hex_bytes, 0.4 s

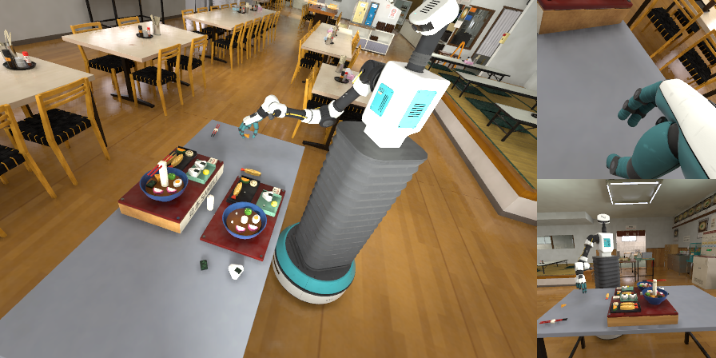R 13 731 1226, 0 100 -1, -98 -1 -18, 43, tips 15 18 125, 24 76 126, 6 75 126, -10 40 66, -21 39 59. Base. Camera 1602, 11 64 76, 99 -17 0

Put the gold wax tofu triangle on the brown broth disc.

3D478E94780A7F9BEC8E0800800800800800800800800800800800800800800800800800800
